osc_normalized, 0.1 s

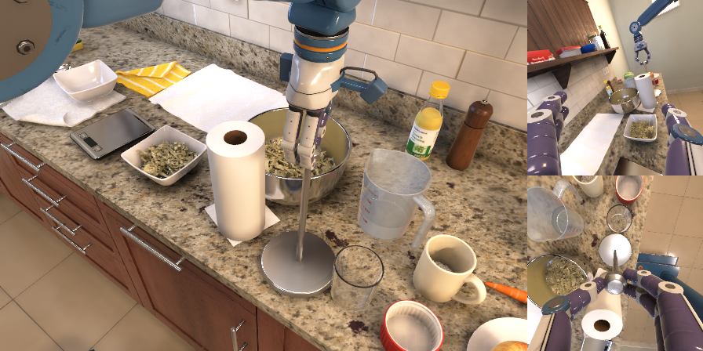R 571 -369 282, 0 1 -100, -99 -16 0, 23, tips 0 -22 145, 12 19 147, -12 17 146. L 544 254 344, 40 -92 -6, -85 -34 -40, 126, tips 0 75 145, 12 -74 147, -12 -74 147. Camera 197 -564 633, 58 43 -69, 59 -81 -1

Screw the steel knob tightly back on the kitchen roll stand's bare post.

[0.000, 0.000, 0.000, 0.000, 0.000, 0.000, 0.87, 0.000, -0.019, 0.006, 0.000, 0.014, 0.002, 0.000, 0.018, 0.006, 0.000, 0.000, 0.000, 0.000, 0.000, 0.000, -1.00, 0.000, 0.000, 0.000, 0.000, 0.000, 0.000, 0.000, 0.000, 0.000]
